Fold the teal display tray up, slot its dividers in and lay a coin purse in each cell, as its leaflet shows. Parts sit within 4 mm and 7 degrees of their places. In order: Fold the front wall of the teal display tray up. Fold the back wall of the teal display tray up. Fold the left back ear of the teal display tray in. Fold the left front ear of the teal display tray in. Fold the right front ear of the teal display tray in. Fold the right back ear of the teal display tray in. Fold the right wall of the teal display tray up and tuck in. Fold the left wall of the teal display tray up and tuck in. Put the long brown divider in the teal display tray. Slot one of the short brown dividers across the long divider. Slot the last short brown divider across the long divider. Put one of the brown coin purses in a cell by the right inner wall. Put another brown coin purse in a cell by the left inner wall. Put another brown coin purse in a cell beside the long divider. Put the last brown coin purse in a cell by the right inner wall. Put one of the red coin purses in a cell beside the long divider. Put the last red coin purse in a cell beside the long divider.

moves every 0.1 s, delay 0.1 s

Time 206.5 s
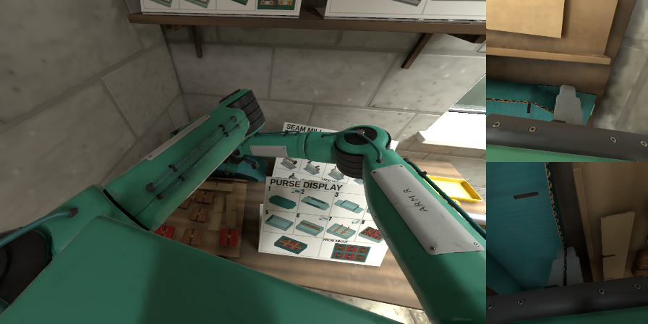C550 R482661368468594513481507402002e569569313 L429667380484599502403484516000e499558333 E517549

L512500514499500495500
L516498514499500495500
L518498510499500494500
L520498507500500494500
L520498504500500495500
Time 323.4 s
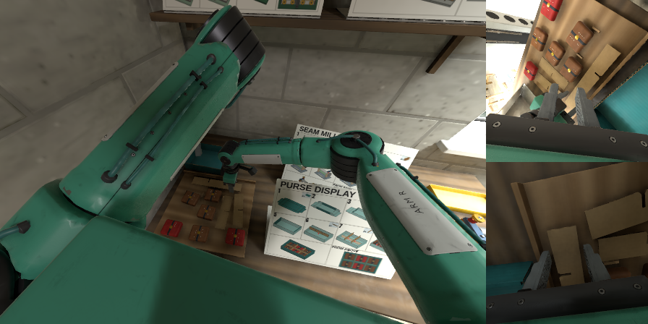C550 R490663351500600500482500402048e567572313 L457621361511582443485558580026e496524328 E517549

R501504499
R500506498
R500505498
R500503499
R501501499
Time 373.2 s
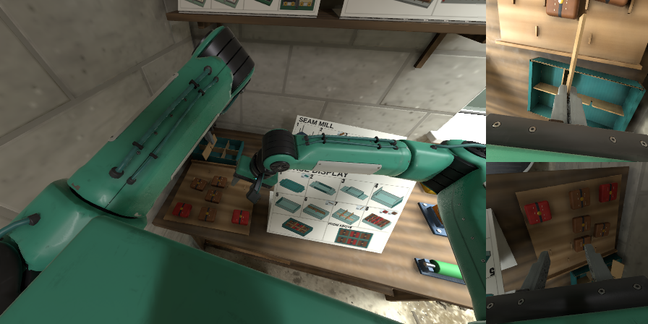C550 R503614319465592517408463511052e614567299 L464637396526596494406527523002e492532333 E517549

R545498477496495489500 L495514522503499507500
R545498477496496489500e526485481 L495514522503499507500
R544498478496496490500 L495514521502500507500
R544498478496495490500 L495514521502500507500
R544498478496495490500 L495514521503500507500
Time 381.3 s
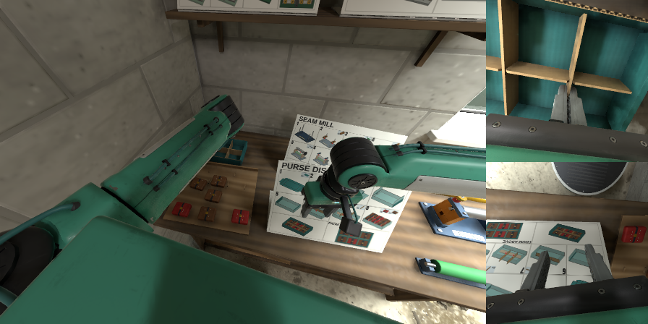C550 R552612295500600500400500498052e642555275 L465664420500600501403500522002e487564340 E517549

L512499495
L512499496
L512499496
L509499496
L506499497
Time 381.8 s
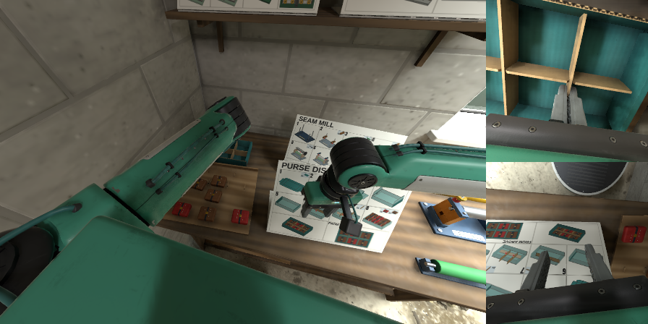C550 R552612295500600500400500498052e642555275 L471664418500600501403500522002e491564338 E517549

L504499498
L503499498
L501500498
L499500499
hold
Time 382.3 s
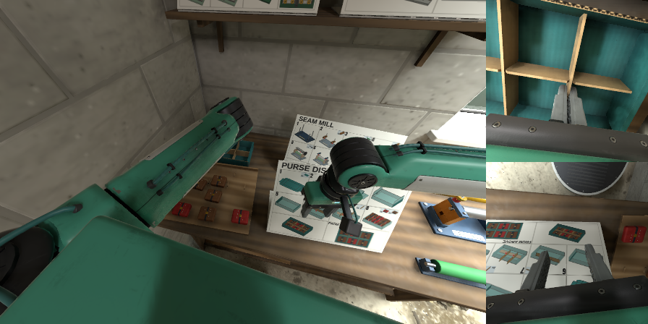C550 R552612295500600500400500498052e642555275 L473665418500600501403500522002e493564337 E517549

hold
hold
L499490499500500500540
L498481499500500500540
L499477499500500500540
L499477499500500500534e500487500
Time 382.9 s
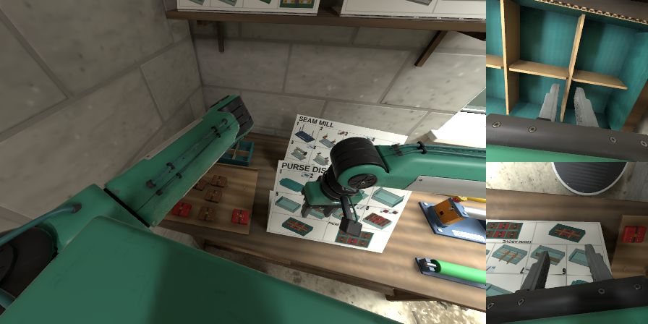C550 R552612295500600500400500498052e642555274 L473661418500600501403500522034e493562337 E517549

L500478499
L500478498500502500500
L498486492500508500500
L497491489500514500500
L497496486500518500500
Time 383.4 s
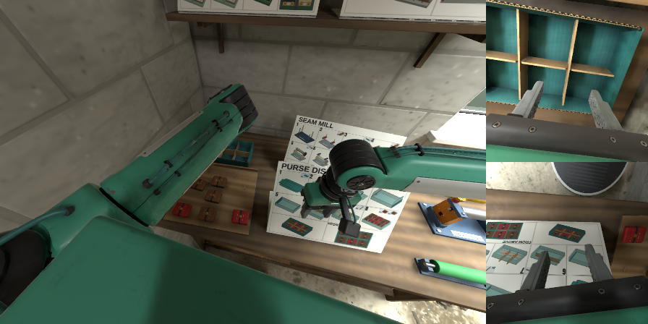C550 R552613295500600500400500498052e642555275 L473652417500600501404500527068e496555335 E517549

L498496485500519500500
L498497485500519500500
L497497486500518500500e501490498
L497496486499518500500
L497496486499518500500
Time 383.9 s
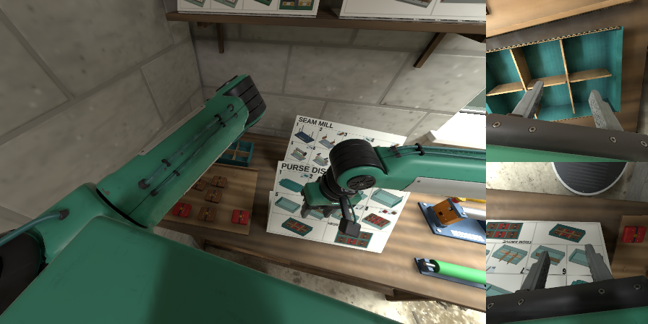C550 R552613295500600500400500498052e642555275 L472650410500600501418500557068e499549333 E517549

L497496486500518500500
L497496485500519500500
L498496485500519500500
L497497486500518500500
L497497486500518500500
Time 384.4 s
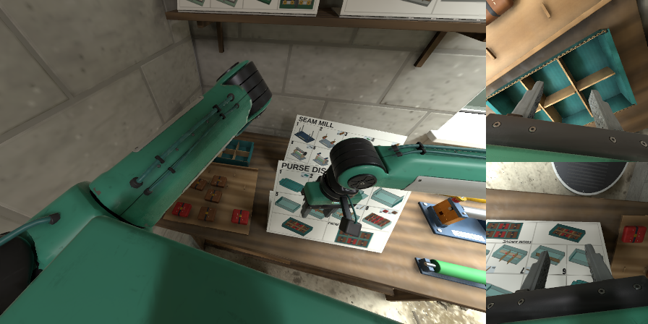C550 R552613295500600500400500498052e642555275 L471648403501600501442500582068e501542330 E517549

L497497485500518500500
L498496485500518500500
L498496485499519500500e500490498
L497496486500519501500
L496497487500517500500
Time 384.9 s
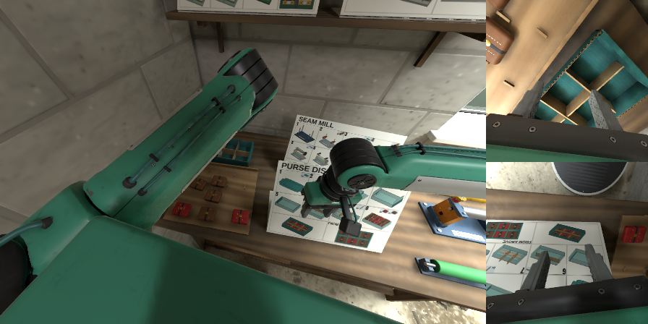C550 R552613295500600500400500498052e642555275 L470647396501600500473500596068e503537327 E517549

L498499491500510500500
L499498497500504500500
hold
hold
hold
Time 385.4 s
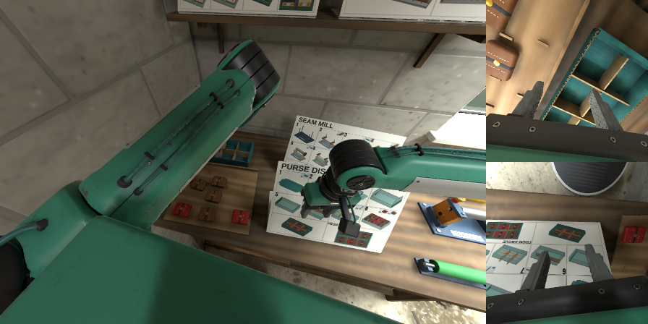C550 R552613296500600500400500498052e642555275 L469647393500600500489500599068e503534326 E517549

hold
L498500499
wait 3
L498499499
L496499499500499500500 B500499498
L493499499 B499499496
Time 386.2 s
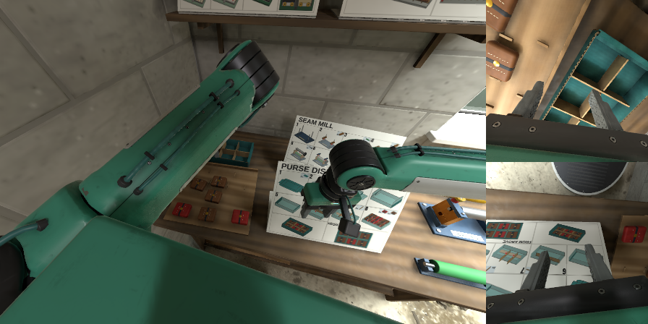C550 R552613296500600500400500498052e642555275 L469647393500600500489500599068e503535327 E517549

L491499499500499500500 B499498495
L488499499500499500500 B499497493
L485499500500498500500 B499496491
L483499500500498500500 B498496489
L479499499500497500500 B498495488
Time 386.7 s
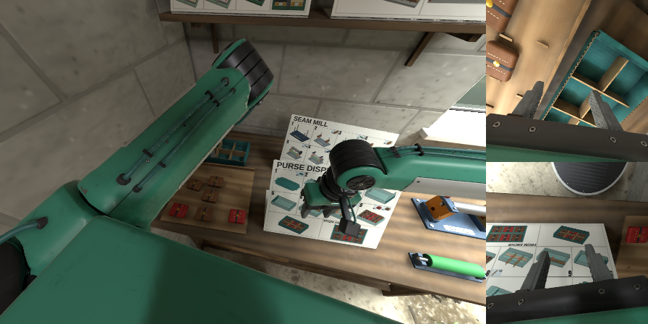C550 R552613295500600500400500498052e641555275 L463647393500600500486500599068e500534329 E517549

L477499499500497500500e485500509 B498494486
L475499499500497500500 B497494485
L473499498500497500500 B497493483
L470499497500496500500 B497493482
L469499497500496500500 B497492480
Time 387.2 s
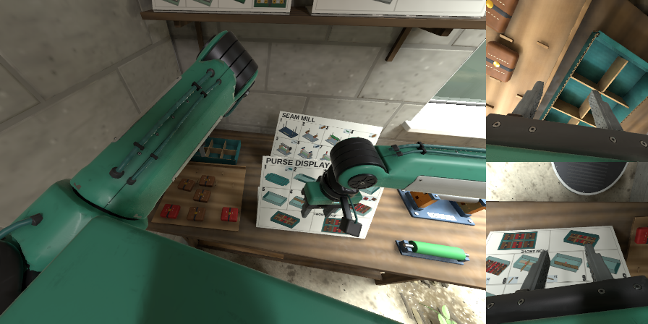C550 R552612295500600500400500498052e641555276 L450646392500600500481500598068e492533333 E517549

L467500497500496500500 B497492479
L465499496501496500500 B497491478
L464499496501496500500 B496491478
L463499495500495500500 B496491477
L462499493500495500500e476501511 B496491476
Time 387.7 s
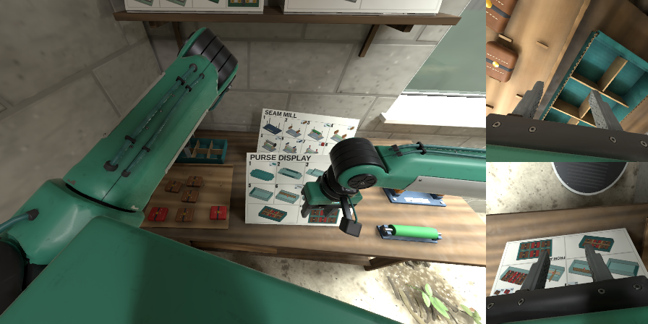C550 R552612295500600500400500498052e641555276 L432646391501600500473500596068e482532338 E517549

L462499493500495500500 B496490475
L461499493500495500500 B496490475
L462499492500495501500 B496490475
L461499491500495501500 B496490475
R500499499 L461499490500495500500e473502507 B496490475
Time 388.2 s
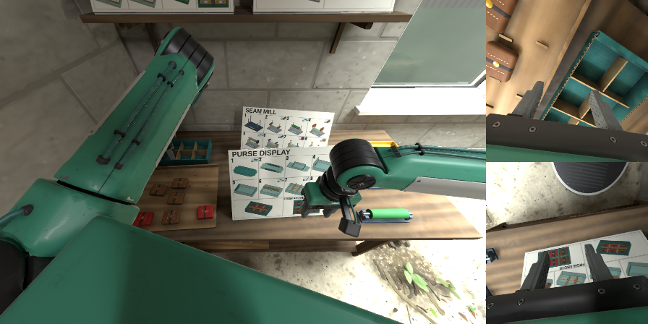C550 R552613295500600500400500498052e641555276 L412647388500600500464500593068e469533343 E517549

L462499489500495500500 B496490475
L463499489500495500500 B496490475
L464499489500495500500 B496490476
L465498489501495500500 B496491477
L467499488501496500500 B496491477
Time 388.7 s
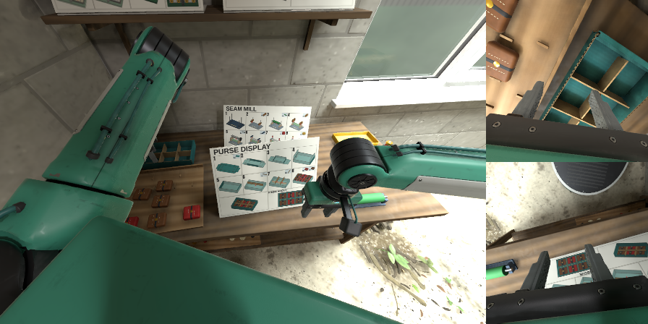C550 R552612296500600500400500498052e641555276 L393646383501600500456500590068e455533346 E517549

L468499488500496500500 B496491478
L469499488500496500500 B497492479
L471499488500496501500 B497492480
L473499489500496501500e480502501 B497493482
L476499489500497500500 B497493483
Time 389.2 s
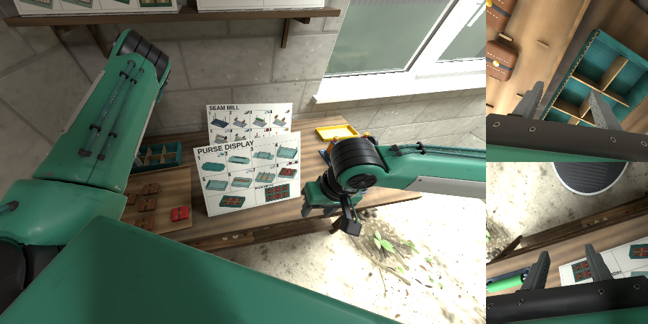C550 R552613296500600500400500498052e641555276 L377647377500600500449500586068e444534347 E517549

L477498489500497500500 B497494484
L480499490500497500500 B498494486
L483499491500497500500 B498495488
L485499492 B498495489
L487499493500498500500 B498496490
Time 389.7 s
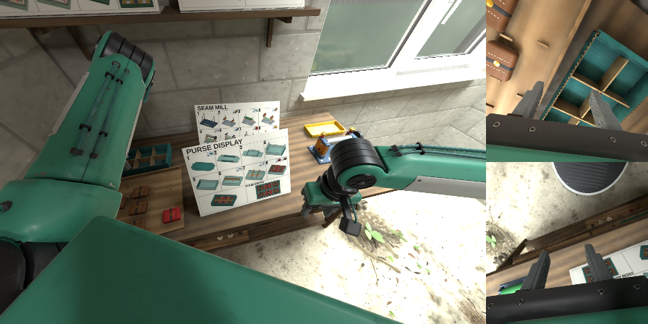C550 R552613296500600500400500498052e642555275 L366647372501600500445500583068e435535347 E517549

L490499493 B499497492
L493499495 B499498494
L495499497 B500499496
L497499498500499500500
hold
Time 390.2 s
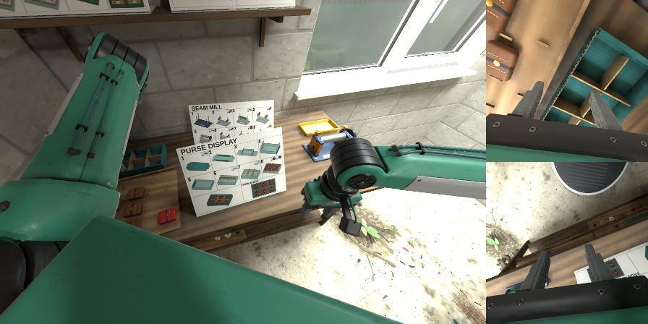C550 R552613296500600500400500498052e642555275 L361646370501600500443500583068e432536347 E517549

hold
hold
hold
Le507510503
Le517522506
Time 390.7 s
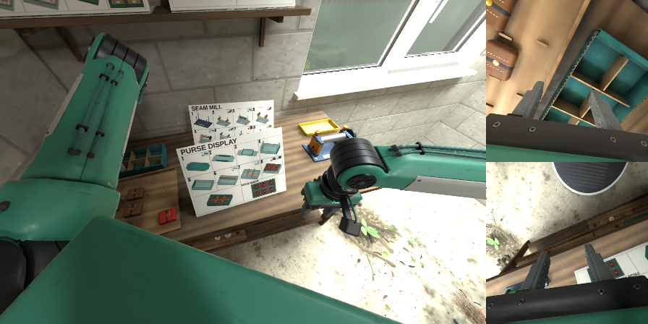C550 R552613296500600500400500498052e642555275 L361647370501600500443500582068e432536347 E517549

Le523531508
Le523534507
Le521536505
Le518540504
Le516536503
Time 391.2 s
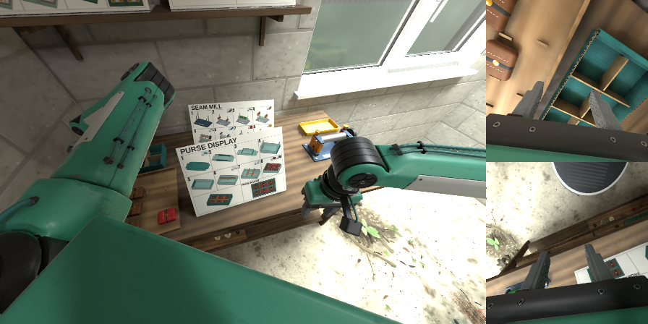C550 R552612296500600500400500498052e642554275 L361646370501600500443501582068e442549350 E517549

hold
hold
hold
L509503485500504500500
L519509472500509500500
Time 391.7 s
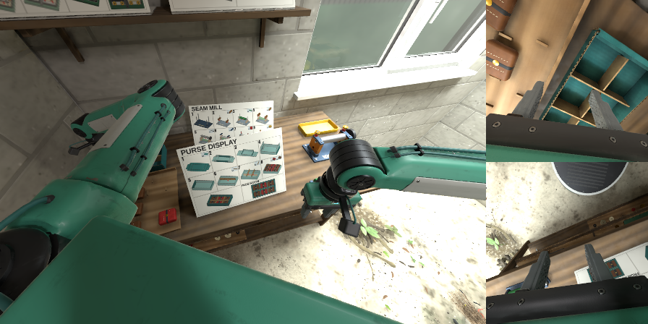C550 R552613296500600500400500498052e642555275 L361647370501600500443500582068e446559350 E517549

L524511466500511500500
L523510466500511501500
L522511466500511501500
L522511466500511500500
L522511466500511500500
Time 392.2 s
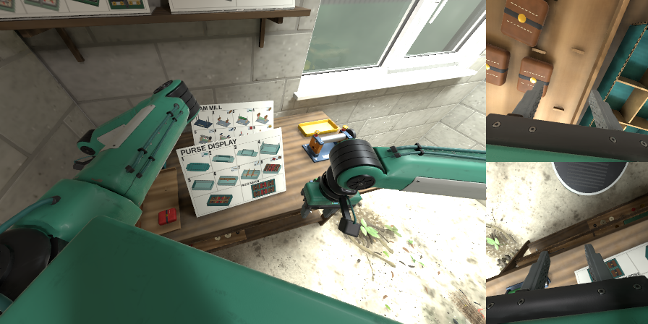C550 R552613296500600500400500498052e642555275 L373654353500600500461500592068e456559350 E517549

L521510468500511500500
L514507479
hold
hold
hold
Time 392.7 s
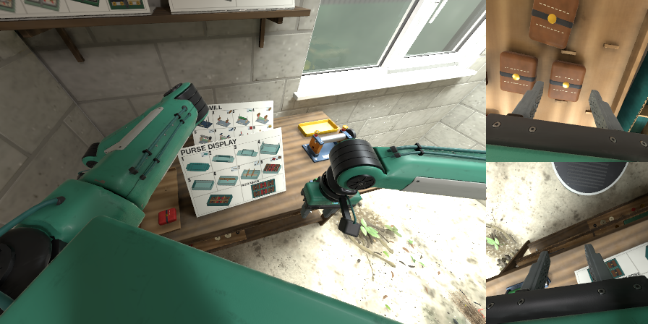C550 R552613296500600500400500498052e642555275 L380658343500600500472500596068e462561349 E517549

L500499499
hold
L502498499
hold
hold
hold
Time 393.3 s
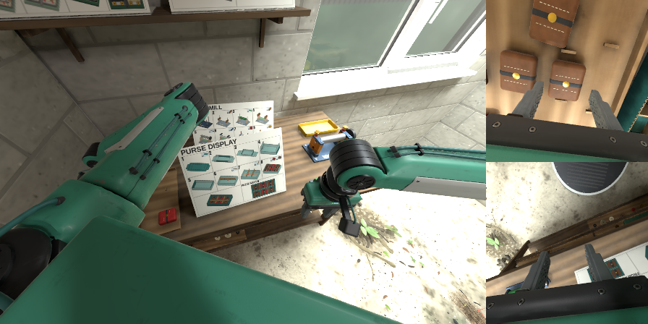C550 R552613296500600500400500498052e642555275 L380657343500600500472500596068e463560349 E517549

L500507499
L501514498500501500500
L501517497
L501516498
L501510498
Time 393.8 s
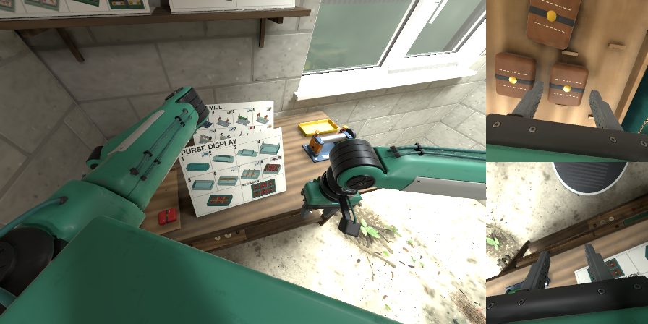C550 R552613296500600500400500498052e642555275 L381662342500600500473500596068e462564349 E517549

hold
hold
hold
L500499499500500500483
hold
hold
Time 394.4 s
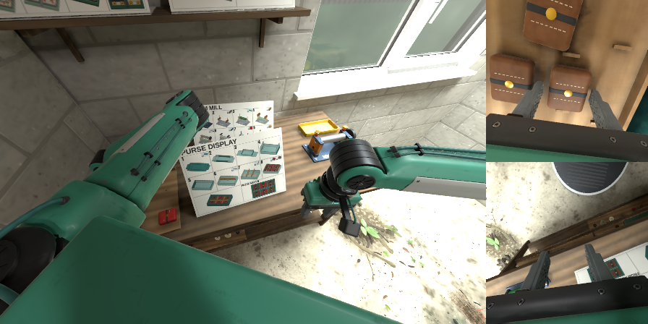C550 R552613296500600500400500498052e642555275 L381665342500600500473500596068e462566349 E517549

hold
hold
L500499499500500500495
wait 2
L500494499
L500489499
L500487499
L501486501
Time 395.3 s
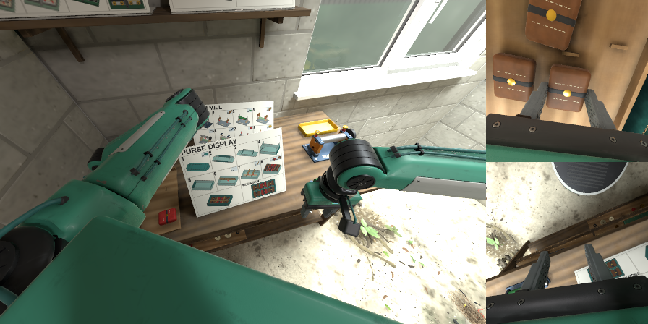C550 R552613296500600500400500498052e642555275 L381662342500600500473500596055e462564349 E517549

L501479511
L501474522
L501479529
L501488532
L501494534
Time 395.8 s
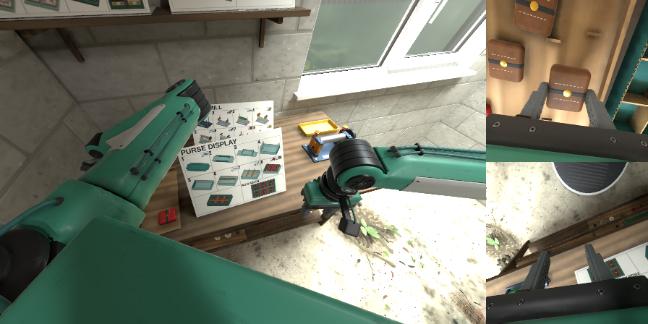C550 R552613296500600500400500498052e642555275 L381653352500600500473500596055e465558348 E517549

L500496534
L501497536
L501499539501500500500
L501499541
L500499542
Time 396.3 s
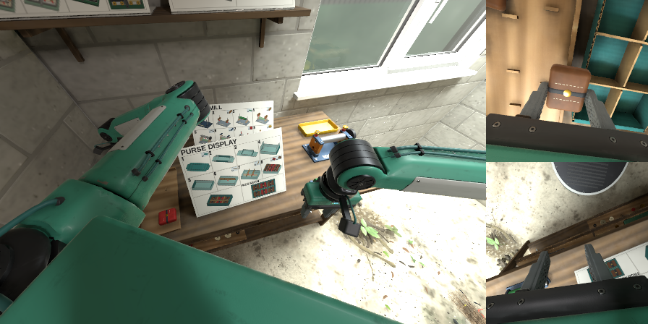C550 R552613296500600500400500498052e642555275 L382652372500600500473500596055e464559348 E517549

L500499542
L500499542
L500499541
L500500540
L500501531
